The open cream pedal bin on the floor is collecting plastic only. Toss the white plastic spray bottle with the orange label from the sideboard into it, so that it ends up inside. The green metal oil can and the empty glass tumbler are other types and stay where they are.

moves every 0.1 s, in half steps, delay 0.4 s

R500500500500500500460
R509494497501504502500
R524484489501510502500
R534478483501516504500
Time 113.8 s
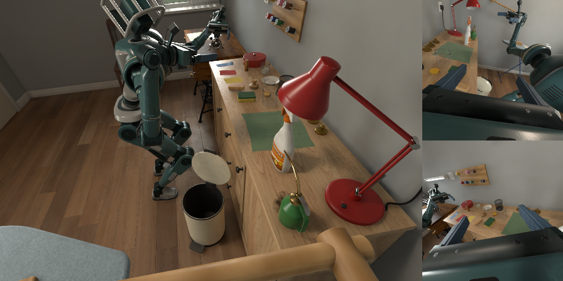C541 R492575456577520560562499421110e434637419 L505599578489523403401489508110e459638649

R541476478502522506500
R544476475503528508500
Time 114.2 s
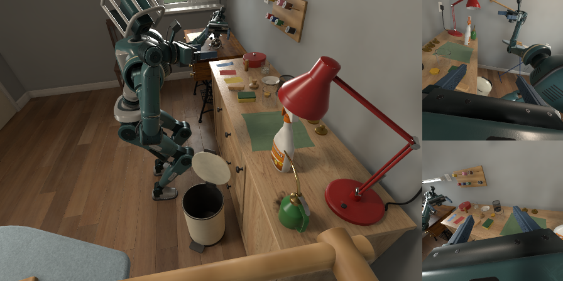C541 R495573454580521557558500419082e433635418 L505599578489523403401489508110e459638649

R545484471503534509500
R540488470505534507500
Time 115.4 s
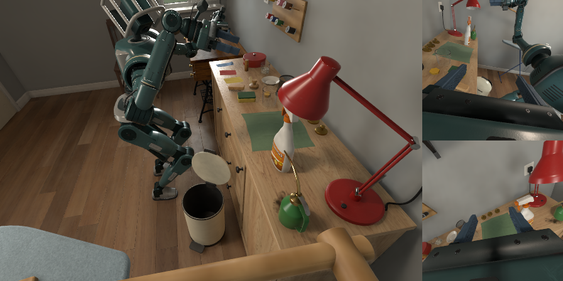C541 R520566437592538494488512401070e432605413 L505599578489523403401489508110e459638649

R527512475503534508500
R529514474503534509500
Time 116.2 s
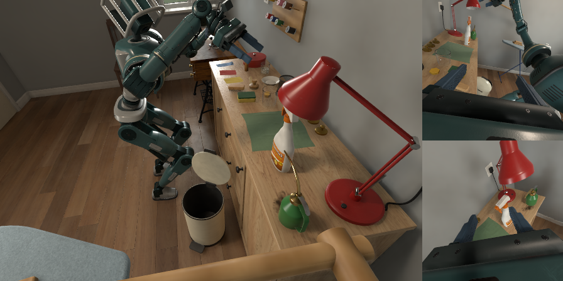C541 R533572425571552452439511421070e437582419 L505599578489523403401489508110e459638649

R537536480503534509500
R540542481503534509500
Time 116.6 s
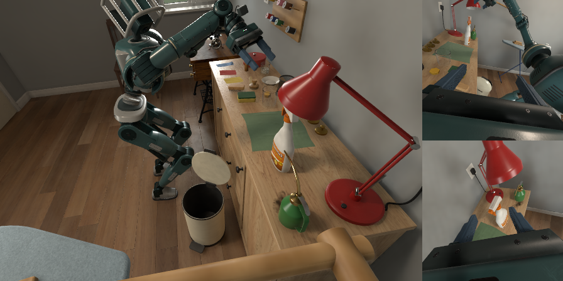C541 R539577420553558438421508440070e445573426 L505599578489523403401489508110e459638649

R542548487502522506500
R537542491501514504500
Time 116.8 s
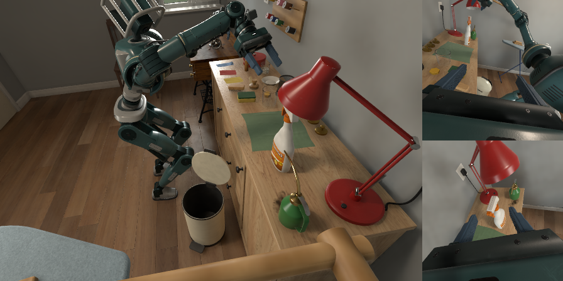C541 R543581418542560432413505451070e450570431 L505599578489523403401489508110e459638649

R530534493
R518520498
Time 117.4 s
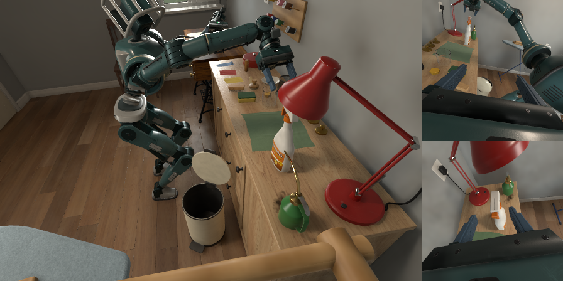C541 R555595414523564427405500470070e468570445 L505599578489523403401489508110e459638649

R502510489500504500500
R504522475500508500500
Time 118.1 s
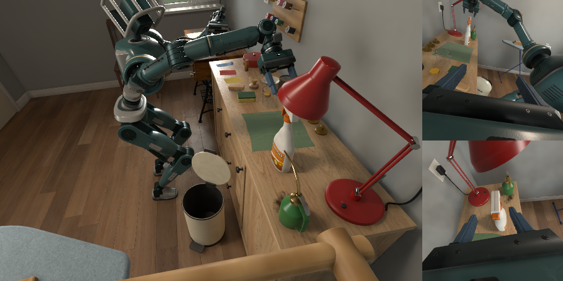C541 R555598411521564426404500472070e470572445 L505599578489523403401489508110e459638649

R505524473
R501512485
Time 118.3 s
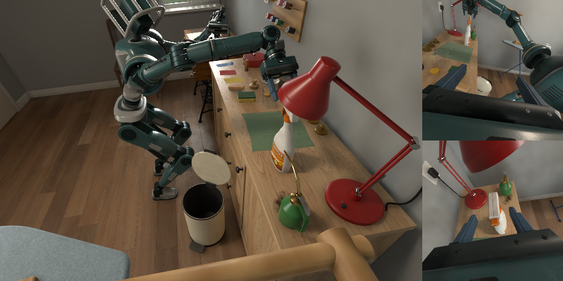C541 R556602406516564425402500480069e473574447 L505599578489523403401489508110e459638649

hold
R500500500
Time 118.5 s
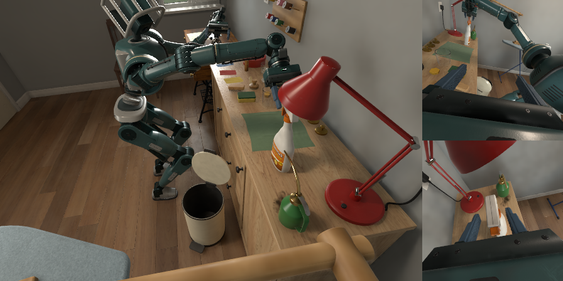C541 R556606400510564424401500487055e476578449 L505599578489523403401489508110e459638649

R500500500500500500460
R500500500501500502460
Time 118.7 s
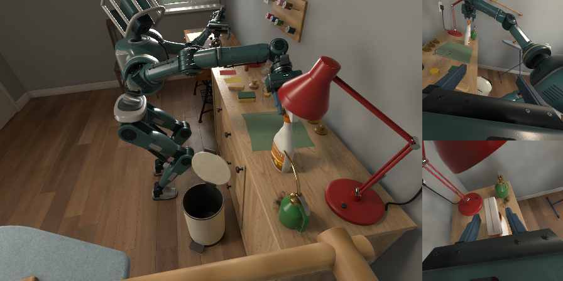C541 R557609397509564424401500489055e478580449 L505599578489523403401489508110e459638649

R500500500501500502460
R500500500500500500460
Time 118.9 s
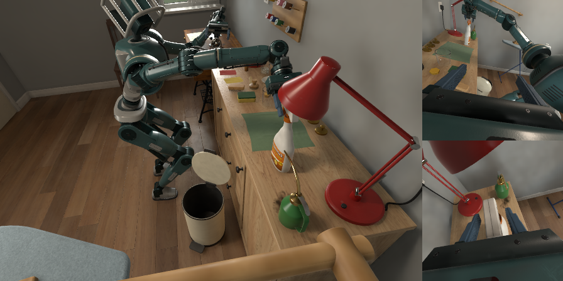C541 R556610397509564424401500489055e477580449 L505599578489523403401489508110e459638649

R500500500500500500465
hold
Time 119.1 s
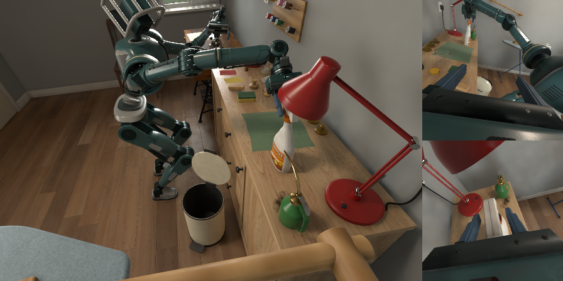C541 R556610397509564423401500489053e477580449 L505599578489523403401489508110e459638649

hold
hold
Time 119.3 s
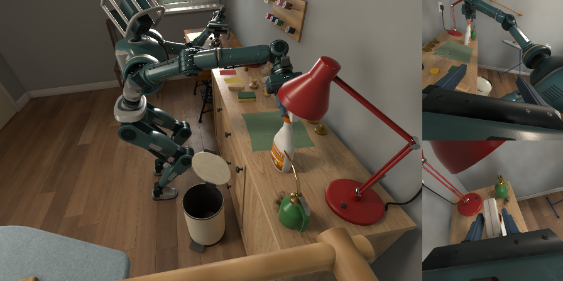C541 R556610397509564424401500489035e478580449 L505599578489523403401489508110e459638649

R502502499499500498500
hold
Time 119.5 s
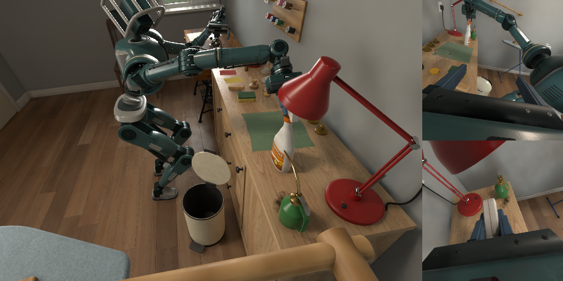C541 R556609397509564424401500489024e478580449 L505599578489523403401489508110e459638649

hold
R493492505e489496487
R483480511499502496500e479488478
R469466516
R458452518499500498500
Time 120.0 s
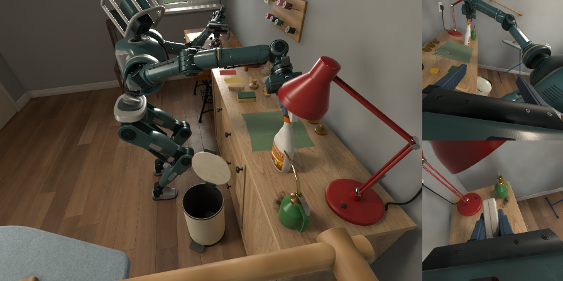C541 R556610397508564424401499489024e478580449 L505599578489523403401489508110e459638649

R443446513500494500500
R429450505500488500500
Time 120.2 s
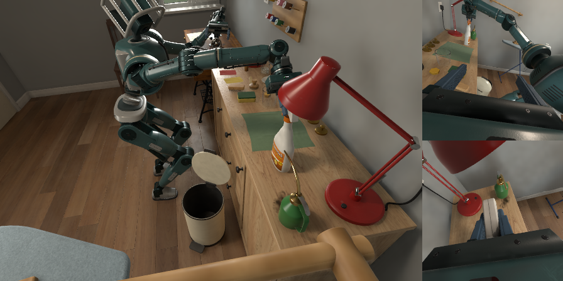C541 R556609397508564423401499489024e477580448 L505599578489523403401489508110e459638649

R413458490500480500500
R402470478502474499500e388532409
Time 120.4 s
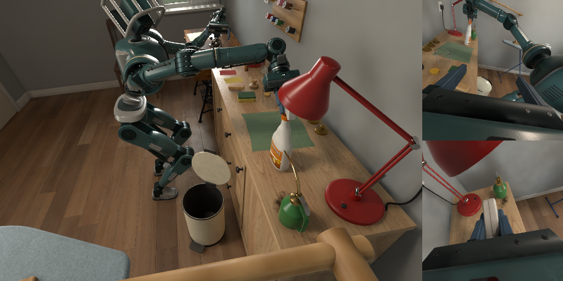C541 R553607398509564424401500489024e474578445 L505599578489523403401489508110e459638649

R396488466503470501500
R397506463505468502500
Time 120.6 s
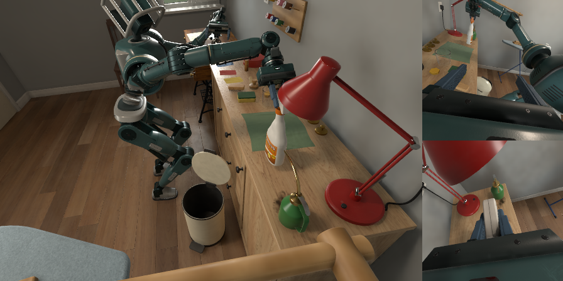C541 R548602400510564424401500487024e468575441 L505599578489523403401489508110e459638649

R407530475505464502500
R423552492507462502500
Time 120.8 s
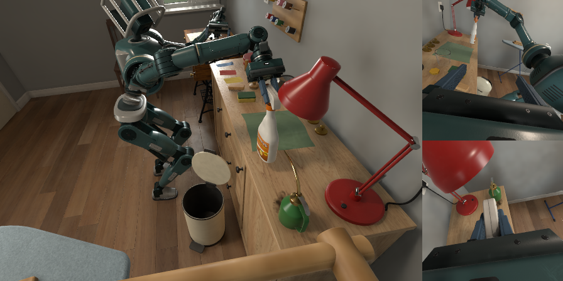C541 R539598399515564425402500480024e457574433 L505599578489523403401489508110e459638649

R437568508507462502500e474682488
R449576519506464504500e480662510
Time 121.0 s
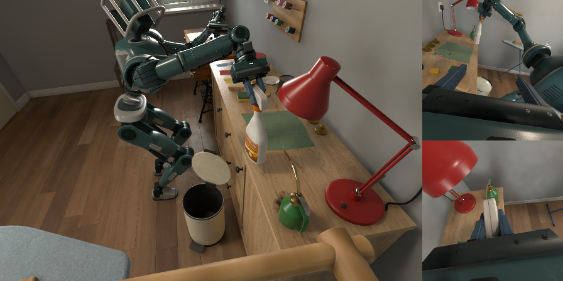C541 R528597396523565428405500469024e445581423 L505599578489523403401489508110e459638649

R458580526504464505500e471630519
R468584533506462504500e454600521
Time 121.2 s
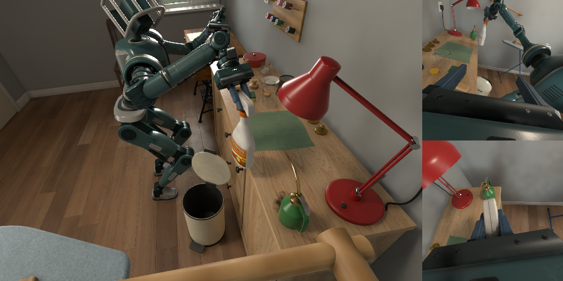C541 R518600393532567433410500457024e435595415 L505599578489523403401489508110e459638649

R472586540507462506500e444582523
R475588543505462507500e445576529
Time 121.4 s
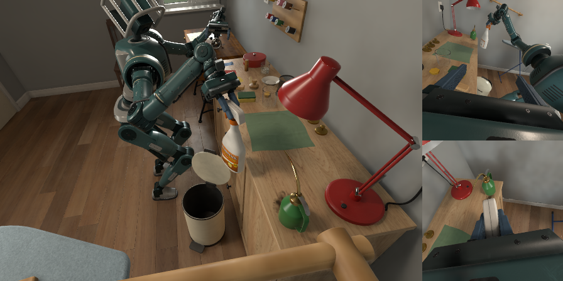C541 R512608394541569440417500444024e432615414 L505599578489523403401489508110e459638649

R479592546503464508500e445576535
R479598548503466508500
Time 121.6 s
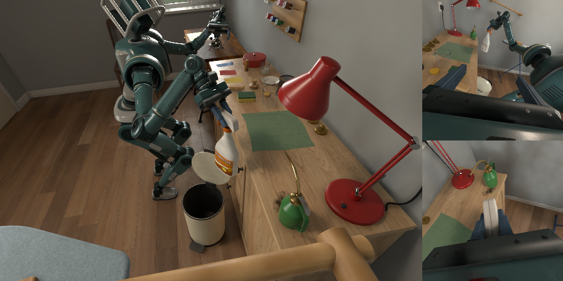C541 R507617397547570447425500434024e430630416 L505599578489523403401489508110e459638649

R479598548505468507500
R481600546504472505500
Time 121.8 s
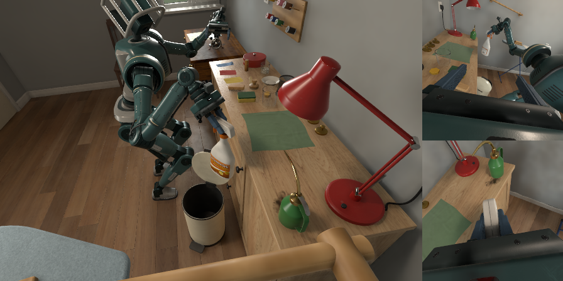C541 R504626401553572456435501424024e424639418 L505599578489523403401489508110e459638649

R479600542501480504500
R478600538501486504500
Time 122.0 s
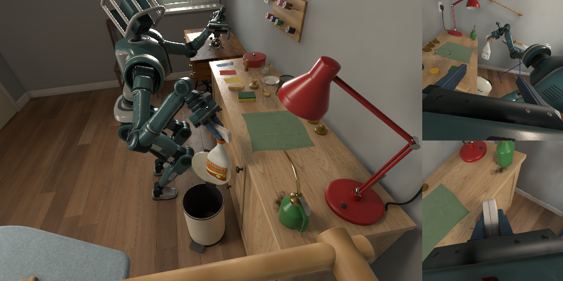C541 R502636406557573463446500416024e417648422 L505599578489523403401489508110e459638649

R478600534
R478602532
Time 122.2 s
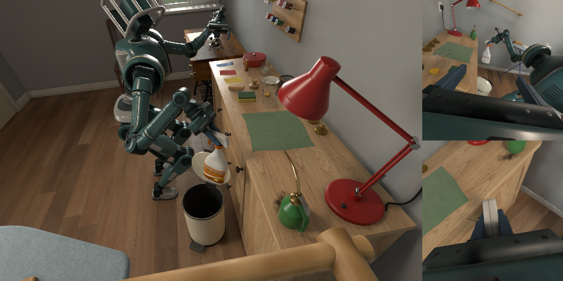C541 R500647411560575471456500410024e411655428 L505599578489523403401489508110e459638649

R476602528
R477600525
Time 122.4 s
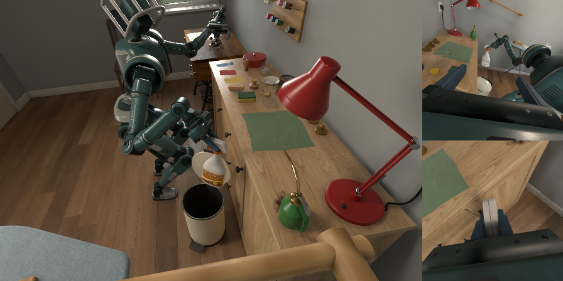C541 R498659415562575476464499407024e404662434 L505599578489523403401489508110e459638649

R477602525
R479602523503500501500
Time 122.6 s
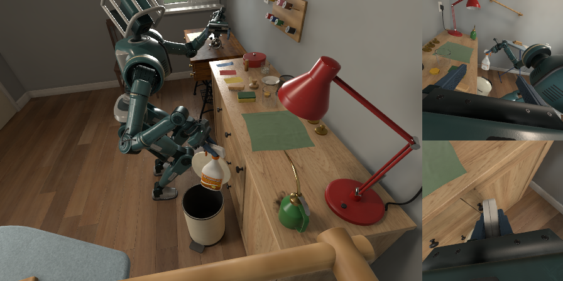C541 R495670419562575478466499406024e398666441 L505599578489523403401489508110e459638649

R478604521
R477602519501502502500e482518562
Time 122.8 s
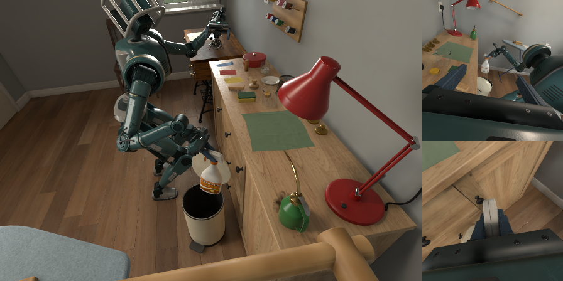C541 R493681422562575477466499406024e392669448 L505599578489523403401489508110e459638649

R477604519501502502500
R481604518
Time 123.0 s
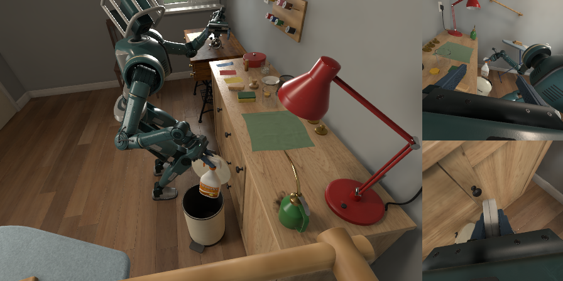C541 R491692425562575477466499406024e388671455 L505599578489523403401489508110e459638649

R480604514503500501500
R480604514
